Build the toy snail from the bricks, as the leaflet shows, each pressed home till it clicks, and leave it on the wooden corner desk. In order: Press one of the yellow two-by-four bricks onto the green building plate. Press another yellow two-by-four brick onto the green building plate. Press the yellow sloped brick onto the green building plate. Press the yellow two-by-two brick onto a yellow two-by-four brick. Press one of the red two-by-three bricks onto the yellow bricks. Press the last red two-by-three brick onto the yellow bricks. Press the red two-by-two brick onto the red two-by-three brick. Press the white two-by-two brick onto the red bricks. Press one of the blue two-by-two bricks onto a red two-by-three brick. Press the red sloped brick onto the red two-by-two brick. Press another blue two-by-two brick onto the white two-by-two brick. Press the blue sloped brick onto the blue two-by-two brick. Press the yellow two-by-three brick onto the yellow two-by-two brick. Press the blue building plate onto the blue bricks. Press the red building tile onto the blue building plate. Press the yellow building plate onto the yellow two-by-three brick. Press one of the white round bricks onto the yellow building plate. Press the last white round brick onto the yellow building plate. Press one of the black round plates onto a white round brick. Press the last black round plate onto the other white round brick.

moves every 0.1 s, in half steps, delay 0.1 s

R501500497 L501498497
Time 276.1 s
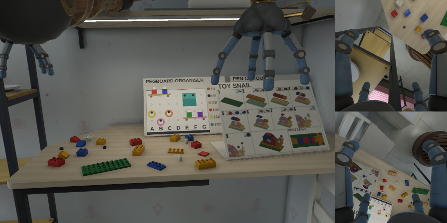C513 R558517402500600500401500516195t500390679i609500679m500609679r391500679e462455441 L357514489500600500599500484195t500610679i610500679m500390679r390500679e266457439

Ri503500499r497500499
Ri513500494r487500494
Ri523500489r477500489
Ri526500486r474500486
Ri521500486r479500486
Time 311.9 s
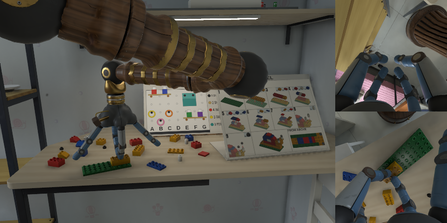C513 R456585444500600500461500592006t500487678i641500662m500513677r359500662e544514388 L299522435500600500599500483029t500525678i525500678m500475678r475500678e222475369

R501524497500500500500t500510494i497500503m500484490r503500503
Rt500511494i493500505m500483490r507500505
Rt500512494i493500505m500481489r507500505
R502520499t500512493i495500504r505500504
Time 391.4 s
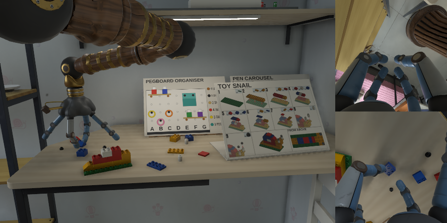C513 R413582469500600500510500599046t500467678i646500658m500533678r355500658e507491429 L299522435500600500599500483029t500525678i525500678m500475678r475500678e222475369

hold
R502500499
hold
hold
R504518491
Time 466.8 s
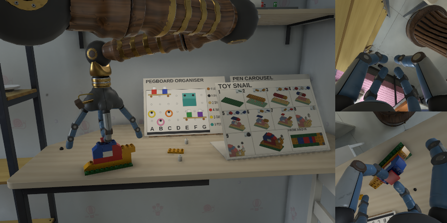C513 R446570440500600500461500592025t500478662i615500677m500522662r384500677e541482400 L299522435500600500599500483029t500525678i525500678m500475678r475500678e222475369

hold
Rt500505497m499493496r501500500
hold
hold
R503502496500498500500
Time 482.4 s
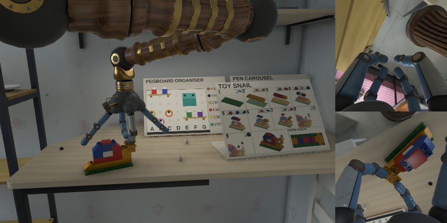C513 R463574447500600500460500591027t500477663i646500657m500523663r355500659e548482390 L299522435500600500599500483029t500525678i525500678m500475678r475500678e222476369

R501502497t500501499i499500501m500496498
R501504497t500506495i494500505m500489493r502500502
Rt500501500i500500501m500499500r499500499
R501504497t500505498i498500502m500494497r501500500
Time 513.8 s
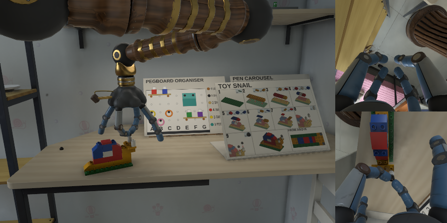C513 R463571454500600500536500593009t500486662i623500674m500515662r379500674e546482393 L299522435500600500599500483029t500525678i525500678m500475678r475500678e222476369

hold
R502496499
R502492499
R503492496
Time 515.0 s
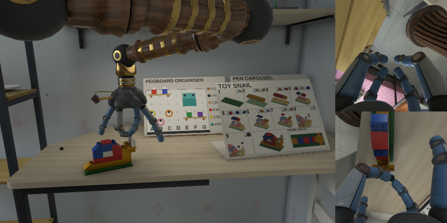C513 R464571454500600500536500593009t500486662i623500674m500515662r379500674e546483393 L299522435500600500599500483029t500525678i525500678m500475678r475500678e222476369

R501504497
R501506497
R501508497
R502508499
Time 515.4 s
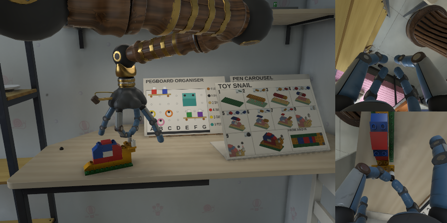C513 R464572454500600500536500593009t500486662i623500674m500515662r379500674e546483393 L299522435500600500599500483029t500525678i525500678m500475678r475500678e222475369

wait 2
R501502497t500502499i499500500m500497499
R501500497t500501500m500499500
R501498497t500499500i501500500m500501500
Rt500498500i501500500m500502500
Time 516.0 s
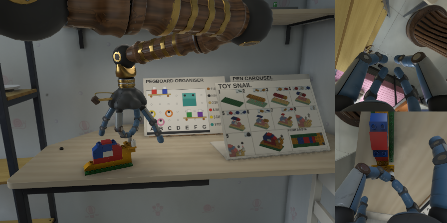C513 R464572454500600500536500593009t500486662i622500674m500515662r379500674e546484393 L299522435500600500599500483029t500525678i525500678m500475678r475500678e222476369

Rt500497500m500503500
Rt500495500i504500498m500504500r495500498
Rt500491501i513500491m500508501r486500492
Ri514500490m500506501r484500490
Ri514500490r485500489
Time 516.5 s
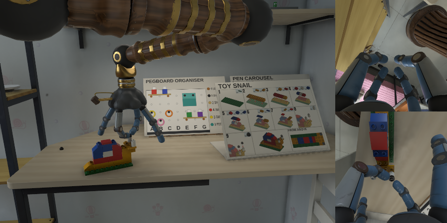C513 R464572454500600500536500593017t500482662i625500673m500519662r376500673e546484393 L299522435500600500599500483029t500525678i525500678m500475678r475500678e222475369

R501496497t500499500i511500491r488500491
R503492496i508500494r492500493
R501484497i505500496
R496474500r499500499
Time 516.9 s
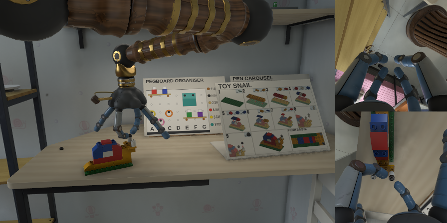C513 R464572454500600500536500593028t500476663i642500661m500524663r357500660e546483393 L299522435500600500599500483029t500525678i525500678m500475678r475500678e222475369

R483470506r497500497
R455480518r497500497e469488545
R429492528i501500499r495500496e450496569
R412498534r497500497e436504580
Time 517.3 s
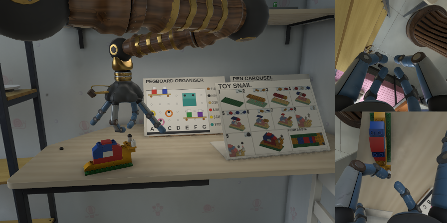C513 R459566456500600500536500593028t500476663i645500659m500524663r359500662e543480397 L300521435500600500599500483029t500525678i525500678m500475678r475500678e222475369

R402500537500498500500e429508581
R399500536i502500498r495500496e421512579
R399500536r497500497e417512574
R402504537e416510568
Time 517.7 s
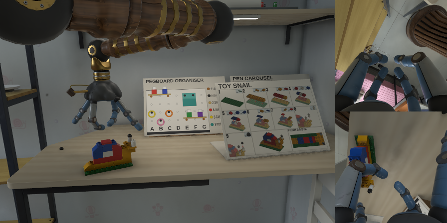C513 R437567465501600499535501594028t500476663i644500659m500524663r359500662e528482415 L299522435500600500599500483029t500525678i525500678m500475678r475500678e222476369

R404510536r495500496e414516560
R404512536503498501500r495500496e412520556
R404518536e411516550
R406526535501498502500r497500497e410522544
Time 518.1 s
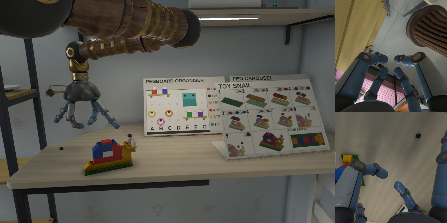C513 R415568474501600499535500594028t500476663i644500659m500524663r357500660e508484429 L299521435500600500599500483029t500525678i525500678m500475678r475500678e222475369

R411528537e409524538
R418546529e416532530
R431556524
R456558516
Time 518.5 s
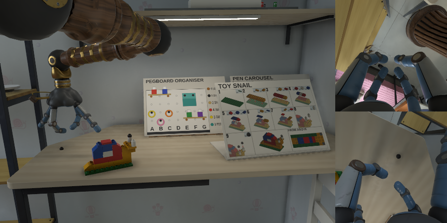C513 R394576482501600498534501594028t500476663i644500659m500524663r354500658e487489438 L299522435500600500599500483029t500525678i525500678m500475678r475500678e222475369

R478554509504498503500
R492542502
R502524499
R504510498
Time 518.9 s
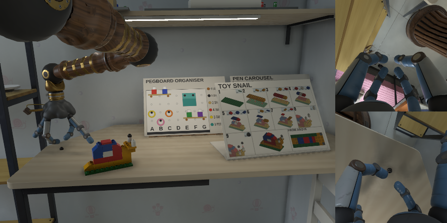C513 R387588485500600499533501594028t500476663i644500659m500524663r354500657e479497440 L299522435500600500599500483029t500525678i525500678m500475678r475500678e222475369

hold
hold
hold
R498506492
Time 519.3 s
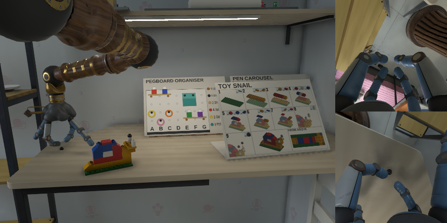C513 R387589485500600500533500594028t500476663i644500659m500524663r354500657e479498439 L299522435500600500599500483029t500525678i525500678m500475678r475500678e222475369

R495516487e487506502
R496522488
R501522493
R503518496
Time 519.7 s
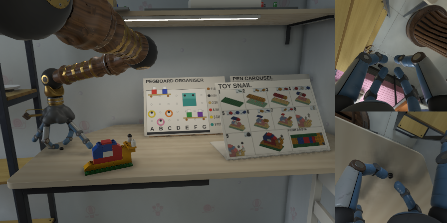C513 R386593483500600500533500594028t500476663i644500659m500524663r354500657e479499439 L299522435500600500599500483029t500525678i525500678m500475678r475500678e222475369

R502508499
R501502497
R501500497
hold
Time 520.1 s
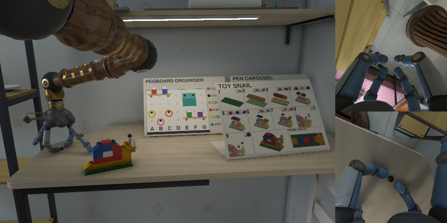C513 R386595483500600500533500594028t500476663i644500659m500524662r354500657e478501439 L299522435500600500599500483029t500525678i525500678m500475678r475500678e222475369

hold
Rt500505500i502500498m500496500
R503500496
Rm500496500
Rt500504501m500496501
Rt500504501m500496501
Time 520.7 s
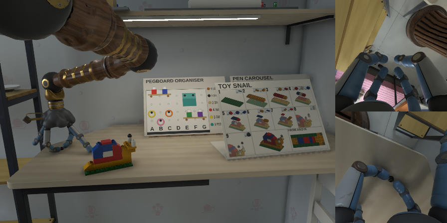C513 R386595483500600500533500594019t500481662i643500660m500520662r354500657e479501439 L299522435500600500599500483029t500525678i525500678m500475678r475500678e222475369

Rt500504501m500496501
Rt500505500m500495500
Rt500501499m500499499
Rt500502498i500500499m500496497r504500503
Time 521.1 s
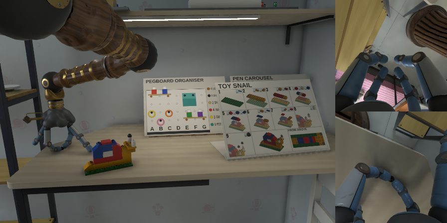C513 R386595483500600500533500594010t500486663i643500660m500516663r354500657e479501439 L299522435500600500599500483029t500525678i525500678m500475678r475500678e222475369

Rt500502497i496500503m500495496r507500506
Rt500503498i494500505r508500506
Ri495500503r508500506
R502492499i497500502r508500506
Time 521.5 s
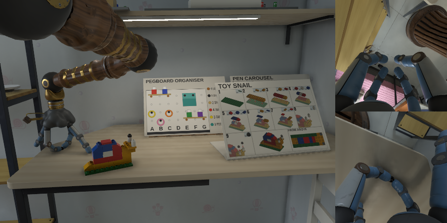C513 R386595483500600500533500594010t500486662i635500667m500515662r361500663e479501439 L299522435500600500599500483029t500525678i525500678m500475678r475500678e222475369

R502482499r508500506
R503466496r508500505
R508448494i503500498r508500505e505472504
R521430489i503500498r508500505e521460501
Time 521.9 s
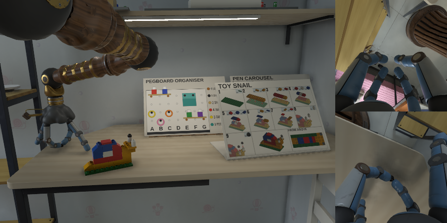C513 R387590483500600500533500594009t500486662i629500671m500515662r370500669e479499439 L299522435500600500599500483029t500525678i525500678m500475678r475500678e222475369

R538420483r507500504e542452494
R560426472
R577436465499502498500
R583448460
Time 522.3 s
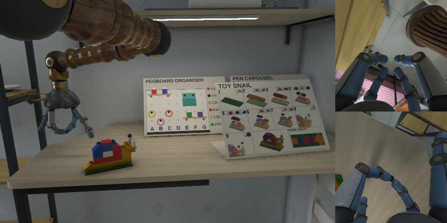C513 R397574478500600501533499594009t500486662i631500670m500515662r378500674e490489437 L299522435500600500599500483029t500525678i525500678m500475678r475500678e222475369

R586458453e578476464
R590466452e580476459
R593472453e584476453
R594480452497502499500e583484446
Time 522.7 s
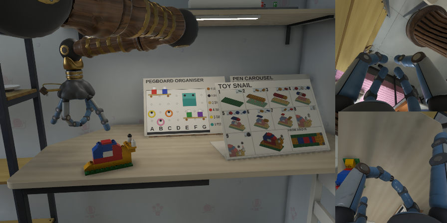C513 R416565468500600501534499594009t500486662i631500670m500515662r378500674e509483429 L299522435500600500599500483029t500525678i525500678m500475678r475500678e222475369

R597482452e583486442
R597488452e579490435
R595492453e575494432
R596494451497502499500e572494425
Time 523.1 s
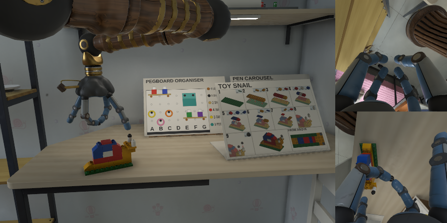C513 R437562458500600501535499594009t500486662i631500670m500515662r378500674e528479414 L299522435500600500599500483029t500525678i525500678m500475678r475500678e222475369

R597498448e569496420
R595506449e568500413
R593510453500502500500e557500414
R576522463e541506432
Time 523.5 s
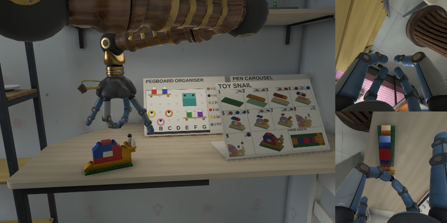C513 R458562447500600501536500593009t500486662i631500670m500515662r378500674e545479395 L299522435500600500599500483029t500525678i525500678m500475678r475500678e222476369

R554530474e526512455
R529530487
R509522495
R500512500
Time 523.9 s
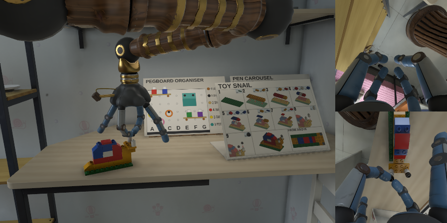C513 R468568443499600500536500593009t500486662i631500670m500515662r378500674e552481383 L300522435500600500599500483029t500525678i525500678m500475678r475500678e222476369

R499502498
hold
hold
R503502496
